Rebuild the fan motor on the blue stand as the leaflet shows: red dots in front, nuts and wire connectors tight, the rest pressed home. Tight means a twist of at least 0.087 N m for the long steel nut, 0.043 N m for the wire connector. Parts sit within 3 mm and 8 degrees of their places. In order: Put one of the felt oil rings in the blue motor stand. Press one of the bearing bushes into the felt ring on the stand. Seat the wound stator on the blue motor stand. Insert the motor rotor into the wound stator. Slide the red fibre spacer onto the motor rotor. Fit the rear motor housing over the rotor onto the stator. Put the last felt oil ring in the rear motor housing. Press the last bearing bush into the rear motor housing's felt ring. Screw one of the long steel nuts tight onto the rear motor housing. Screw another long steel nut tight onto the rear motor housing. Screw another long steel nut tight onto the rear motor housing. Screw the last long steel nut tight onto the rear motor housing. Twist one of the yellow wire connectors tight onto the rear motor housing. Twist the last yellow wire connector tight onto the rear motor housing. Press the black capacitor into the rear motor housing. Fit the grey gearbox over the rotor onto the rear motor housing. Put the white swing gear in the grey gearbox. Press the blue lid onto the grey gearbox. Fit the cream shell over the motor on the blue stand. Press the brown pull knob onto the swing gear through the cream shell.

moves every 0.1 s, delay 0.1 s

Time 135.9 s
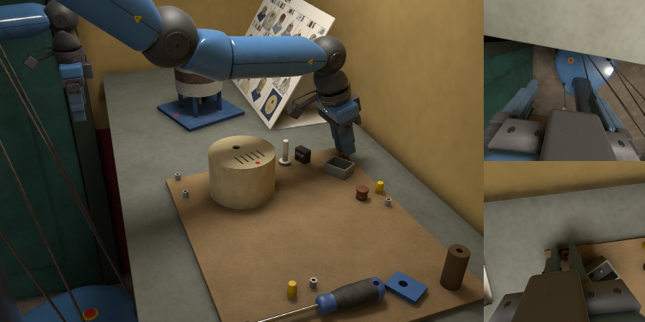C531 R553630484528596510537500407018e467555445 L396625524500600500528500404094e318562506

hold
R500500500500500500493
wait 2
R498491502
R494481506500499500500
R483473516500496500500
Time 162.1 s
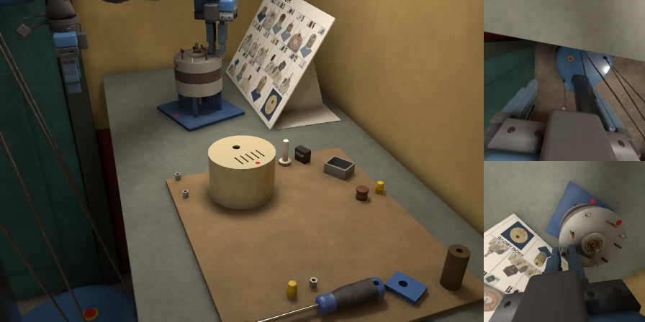C531 R481594544500600500402500517016e440536475 L396607525500600500528500404094e318544506

R499500500500449500500
R500500500500448500500
R500500500500448500500
R500500500500448500500
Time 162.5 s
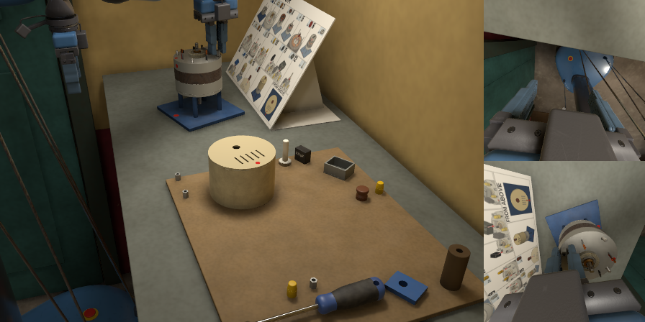C531 R481594544500600500418500443016e440536475 L396607524500600500528500404094e318544506

R500500499500447500500
R500500499500447500500
R500500500500448500500
R500500500500448500500
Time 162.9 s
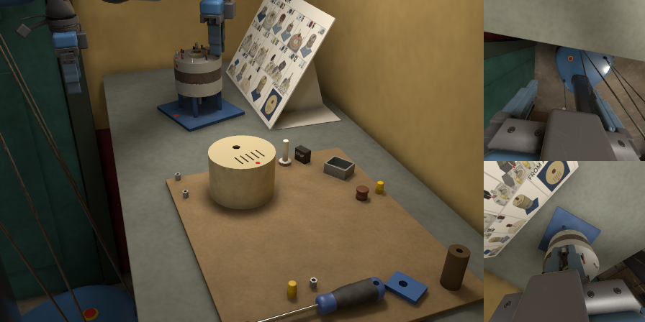C531 R481595544500600500484500401016e440536475 L396607524500600500528500404094e318544506

R500500500500448500500
R500500500500447500500
R500499500501447500500
R500499500501448500500
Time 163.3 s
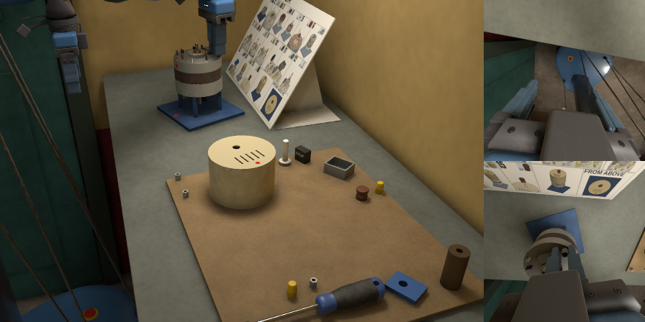C531 R481595544500600500552500415016e441536475 L396607524500600500528500404094e318544506

R501500500500448499500
R501500500500447499500
R499500500500448500500
R499500500500448500500
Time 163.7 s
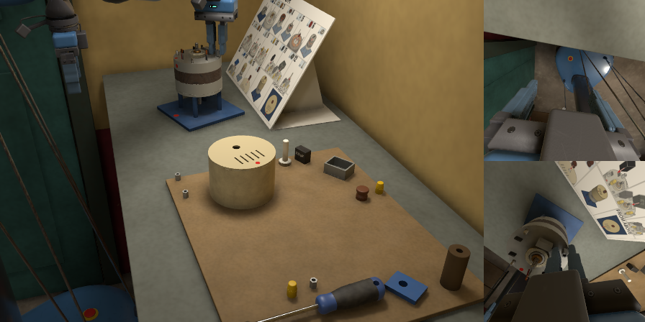C531 R481595544500600501598500479016e441536475 L396607524500600500528500404094e318544506

R500500500500447500500
R500500500500447499500
R500500500500448499500
R499500500500448500500
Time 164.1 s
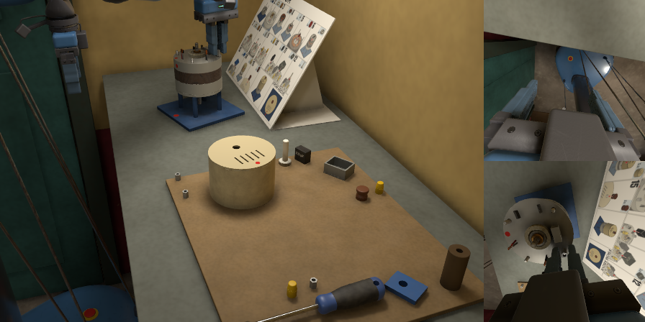C531 R481595544500600500577500564016e440536475 L396607524500600500528500404094e318544506

R500500500500448500500
R500500500500447500500
R500500500500448500500
R500499500500456500500
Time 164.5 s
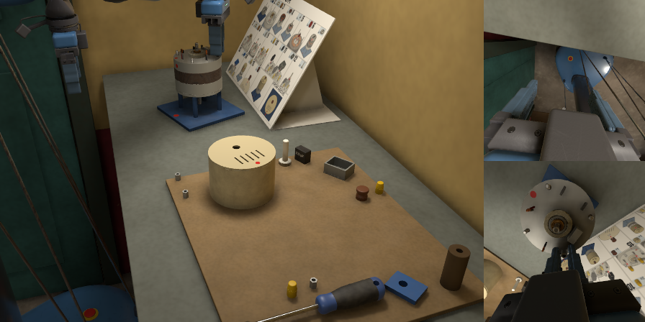C531 R481595544500600500517500599016e440536475 L396607524500600500528500404094e318544506

R500500500500476500500
R500500500
hold
R500500500500501500484
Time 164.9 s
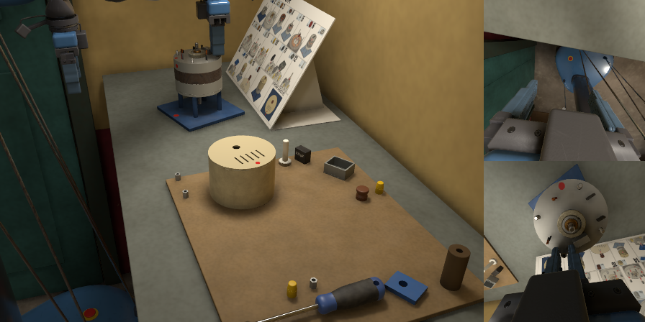C531 R481595545500600500476500597016e441535475 L396607524500600500528500404094e318544506

hold
hold
hold
hold
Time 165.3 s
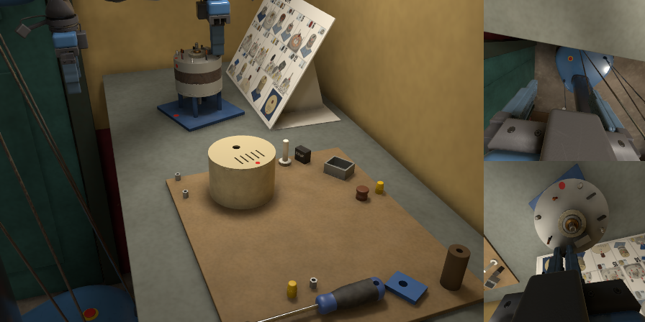C531 R481595544500600500477500597009e441535475 L396607524500600500528500404094e318544506

hold
R500499501501508500500
R500499501501529500500
R499499501500546500500
R500499501500552500500
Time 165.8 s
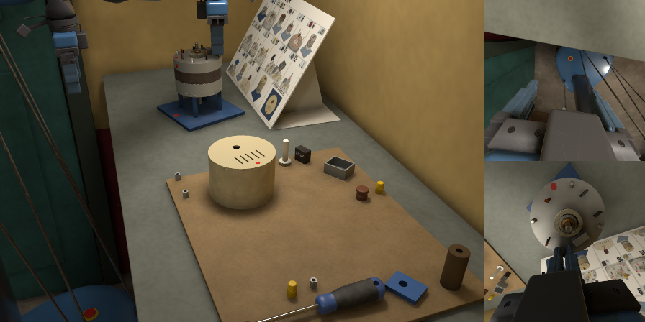C531 R481595544500600500497500600009e441536475 L396607524500600500528500404094e318544506

R500499501500552500500
R500499501500552500500
R500499501500552500500
R499499501500553500500
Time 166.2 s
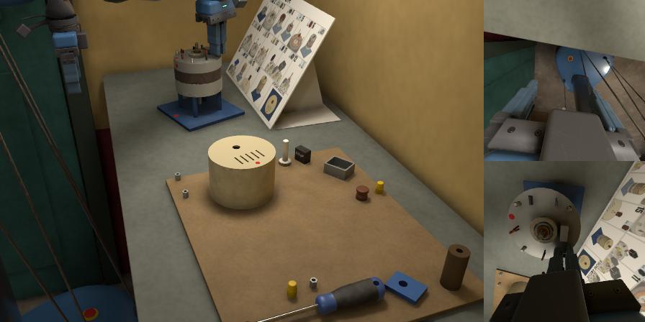C531 R481595544500600500569500572009e441536475 L396607524500600500528500404094e318544506

R499499501500553500500
R499499501500552500500
R499499500500552500500
R499499500501553500500
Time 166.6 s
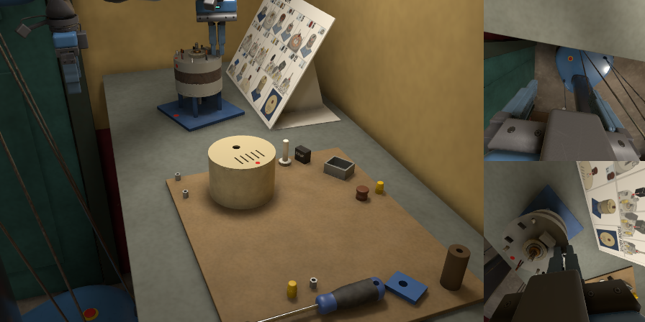C531 R481595544500600500600500500009e440536475 L396607524500600500528500404094e318544506

R499499500501553500500
R499499500500552500500
R499499500500552501500
R499499500500553501500
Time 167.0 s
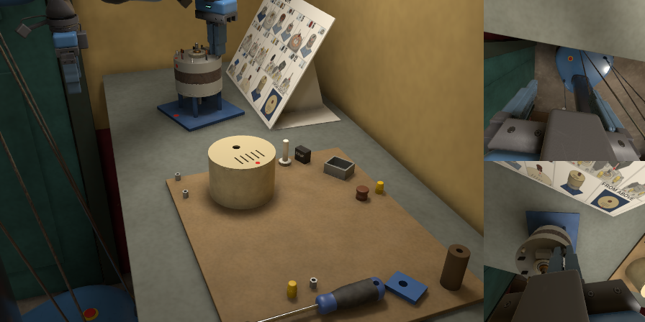C531 R481595544500600500569500428009e440536475 L396607524500600500528500404094e318544506

R499499500500553500500
R499500500500552500500
R499500500500552500500
R499500500500552500500
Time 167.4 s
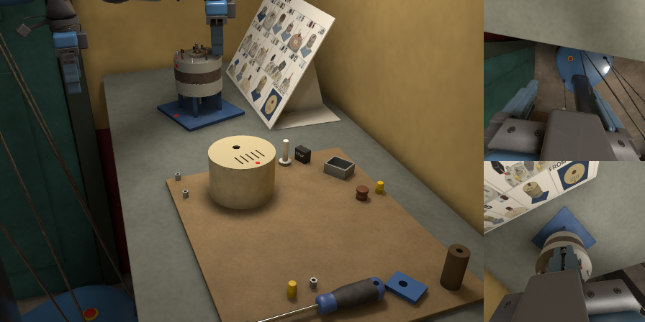C531 R481595544500600500496500400009e440536475 L396607524500600500528500404094e318544506

R499500500500553500500
R499500500500553500500
R499500500501552500500
R499500500501552500500
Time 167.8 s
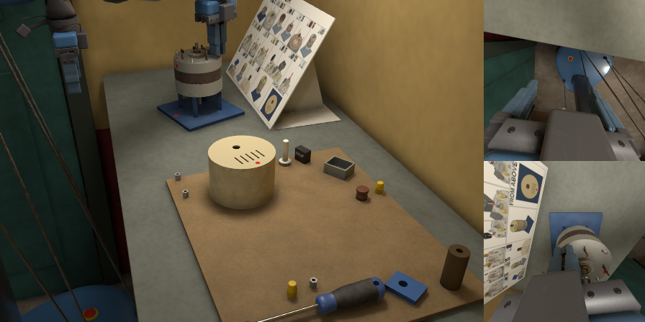C531 R481595544500600500425500434009e440536475 L396607524500600500528500404094e318544506

R499500500500552501500
R499500500500552501500
R499500500500544500500
R499500500500524500500
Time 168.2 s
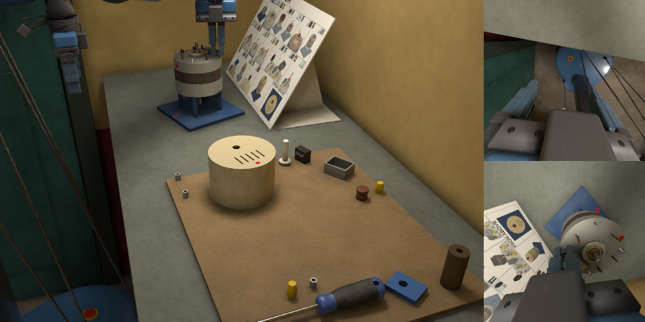C531 R481595544500600500400500508009e440536475 L396607524500600500528500404094e318544506

hold
hold
R499500500500500500514
R499500500500500500507
hold
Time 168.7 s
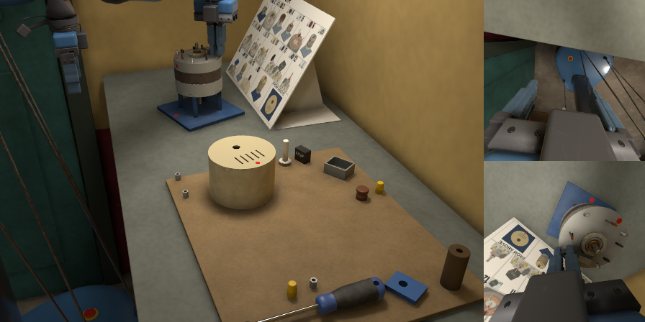C531 R481595544500600500404500529009e440536475 L396607524500600500528500404094e318544506

hold
hold
R500499500
R501499500500498500500
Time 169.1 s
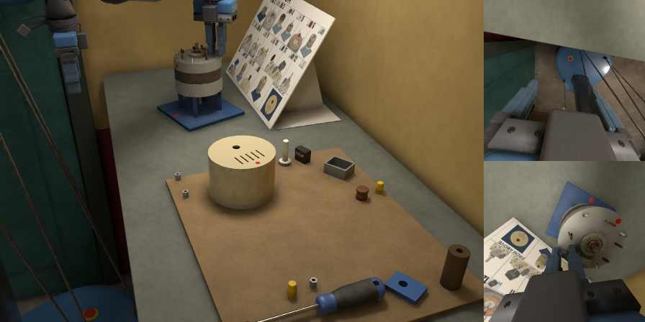C531 R480595544500600500404500529016e440536475 L396607524500600500528500404094e318544506

R501499500500482500500
R500500500500461500500
R500500500500450500500
R500500500500447500500
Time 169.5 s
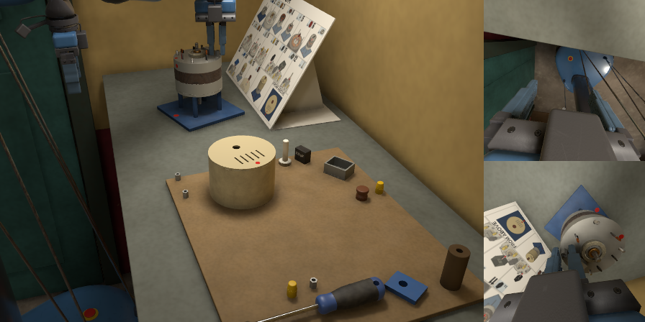C531 R481595544500600500401500490016e440536475 L396607524500600500528500404094e318544506

R500499500500447500500
R500499500500448500500
R500499500500448500500
R500499500500447500500
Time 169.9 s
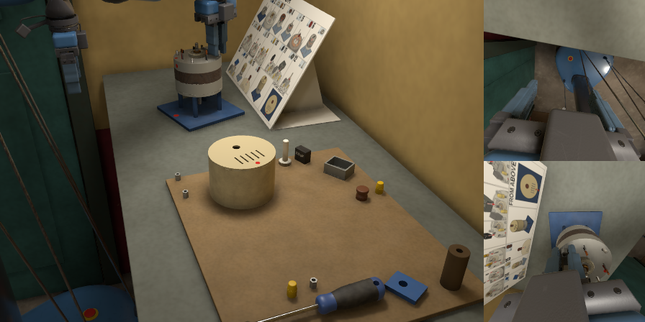C531 R481595544500600500439500421016e440536475 L396607524500600500528500404094e318544506

R500499500500447500500
R500500500500448500500
R500500499500448500500
R500499499500448500500
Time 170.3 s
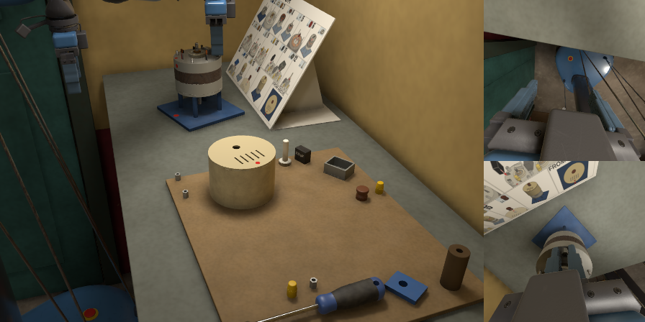C531 R481595544500600500515500401016e440536475 L396607524500600500528500404094e318544506

R500499500500448500500
R500500500500448500500
R500500500500447500500
R500500500500447500500
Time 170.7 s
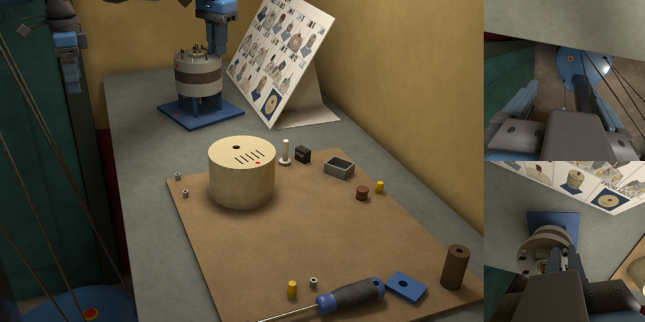C531 R481595544500600500575501434016e441536475 L396607524500600500528500404094e318544506

R500499500500448500500
R500499499500448499500
R500500500500448499500
R500500500500447500500
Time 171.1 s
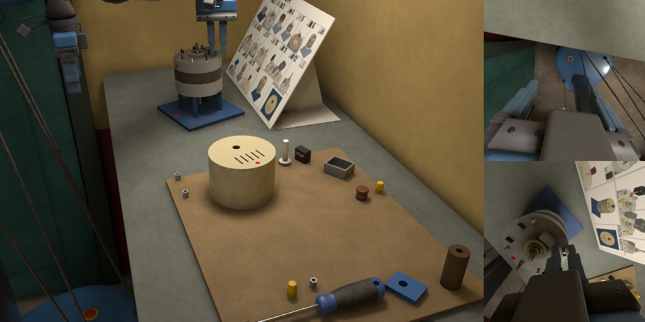C531 R481595544500600500600500508016e440536475 L396607524500600500528500404094e318544506

R500500500500447500500
R500500500500448500500
R500500500500448500500
R500499500500447500500
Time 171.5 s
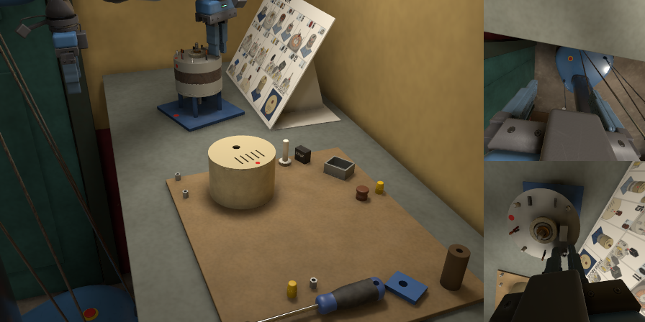C531 R481595544500600500555500584016e441536475 L396607524500600500528500404094e318544506

R500499500500448500500
R500500500500449500500
R499500500500466500500
R499500500501487500500
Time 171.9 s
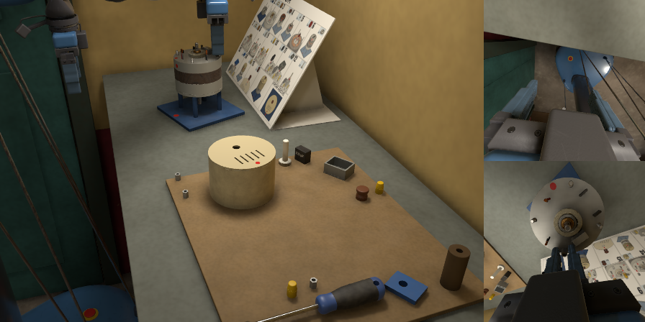C531 R481595544500600500482500598016e441535475 L396607524500600500528500404094e318544506

R500500499
R501500499500500500484
R500499500
hold
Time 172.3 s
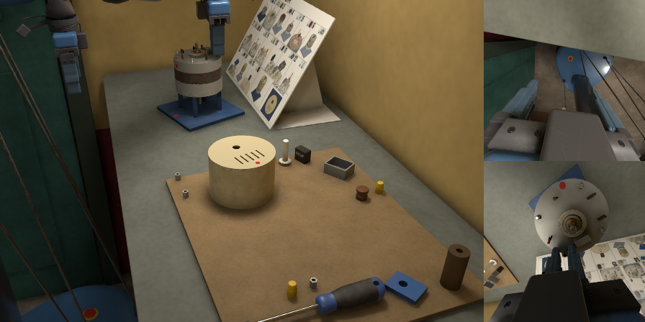C531 R481595544500600500477500597016e441536475 L396607524500600500528500404094e318544506

hold
R500500500
hold
R500500500500502500500
